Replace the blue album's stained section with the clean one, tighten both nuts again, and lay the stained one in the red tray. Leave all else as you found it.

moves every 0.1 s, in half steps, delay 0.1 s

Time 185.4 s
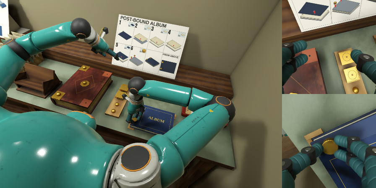C546 R503658353500600501570499571015t500483646i512516647m488515646e570592320 L468607418534579551583500445066t500542645i512459647m488459646e378589385

R502500501500604500500
R501500503499602502500e499500502
R502500501499600502500
R500500500500586500500
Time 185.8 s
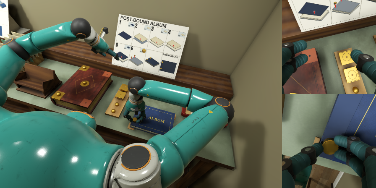C546 R503658354500600501600500503015t500483646i512516647m488515646e570593321 L468607418534579551583500445066t500542645i512459647m488459646e378589385

R500500500500568500500
R500500500502548501500
R500498500500532500500
R500498500500516500500
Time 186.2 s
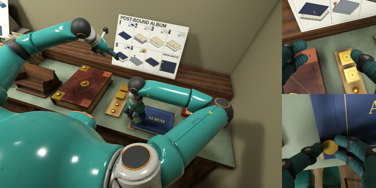C546 R503658354500600501591500458015t500483646i512516647m488515646e570594320 L468607418534579551583500445066t500542645i512459647m488459646e378589385

R500500500500506500500
hold
hold
R500500500500544500500t500520491i500483493m500487495
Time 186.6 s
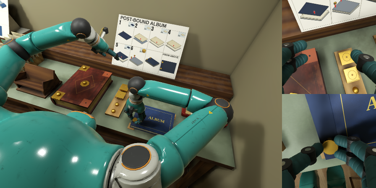C546 R503658354501600501589500454015t500483645i512516647m488515646e570594321 L468607418534579551583500445066t500542645i512459647m488459646e378589385

R502500501502586501500t500521490m500486494
R502500501502584501500i500482492e502500496
R500498500499564502500i500482493
R500498500499548502500
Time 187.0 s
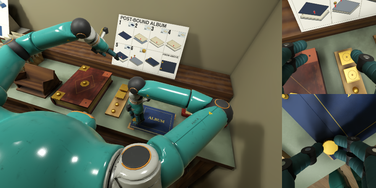C546 R503658354501600501555500417014t500484645i512515647m488515646e570595320 L468607418534579551583500445066t500542645i512459647m488459646e378589385

R500500500500532500500
R501498498500516500500
R500498500500506500500
hold
